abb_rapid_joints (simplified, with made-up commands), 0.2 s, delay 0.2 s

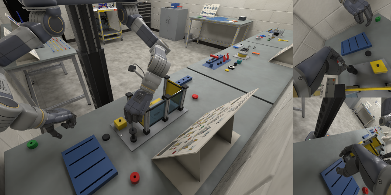R joints 65 71 -86 71 105 -102 -112, 411 -338 133, 0 1 -100, -50 87 1, 38, tips 15 20 124, 24 74 126, 6 73 125, -10 40 66, -22 39 60. L joints 1 63 -58 54 77 -65 -35, 552 -113 152, -8 -9 -99, -26 96 -7, 0, tips 19 -38 124, 17 -56 126, 6 -45 63, -10 -43 56, -22 -42 51. Torso joints 631. Base. Camera 875 -306 568, -60 50 -63, 64 77 0
T_ROB_R: MoveAbsJ [65.4,70.6,-86.4,70.7,104.8,-101.8,-112.2], v10, fine, tool0;
T_ROB_R: g_MoveTo 38.2;
T_ROB_R: Set_thumb [14.8,20.2,124.5];
T_ROB_R: Set_index [24.1,73.7,125.6];
T_ROB_R: Set_middle [6.3,73.1,124.9];
T_ROB_R: Set_ring [-10.0,40.0,65.8];
T_ROB_R: Set_little [-21.7,39.1,59.8];
T_ROB_L: MoveAbsJ [1.3,62.6,-58.2,54.3,76.5,-64.7,-35.1], v10, fine, tool0;
T_ROB_L: g_MoveTo 0.0;
T_ROB_L: Set_thumb [18.6,-38.2,124.2];
T_ROB_L: Set_index [17.1,-55.5,125.5];
T_ROB_L: Set_middle [6.3,-44.9,63.2];
T_ROB_L: Set_ring [-10.1,-42.9,55.8];
T_ROB_L: Set_little [-22.0,-41.8,50.9];
Set_torso [631.0];
Set_base [0.0,0.0,0.0];

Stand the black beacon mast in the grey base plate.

T_ROB_R: MoveAbsJ [64.3,71.7,-84.9,71.4,105.9,-102.7,-110.0], v100, fine, tool0;
T_ROB_R: g_MoveTo 44.2;
T_ROB_R: Set_thumb [14.8,17.2,124.5];
T_ROB_R: Set_index [24.1,76.7,125.6];
T_ROB_R: Set_middle [6.3,77.2,124.9];
T_ROB_R: Set_ring [-10.1,40.1,65.4];
T_ROB_R: Set_little [-20.9,38.9,59.3];
T_ROB_L: MoveAbsJ [1.3,62.5,-58.1,54.1,76.6,-64.7,-35.4], v10, fine, tool0;
T_ROB_L: g_MoveTo 0.2;
T_ROB_L: Set_thumb [18.5,-36.5,124.2];
T_ROB_L: Set_index [16.6,-57.3,125.6];
T_ROB_L: Set_middle [6.2,-44.9,63.5];
T_ROB_L: Set_ring [-10.2,-43.0,55.4];
T_ROB_L: Set_little [-21.6,-41.8,51.0];
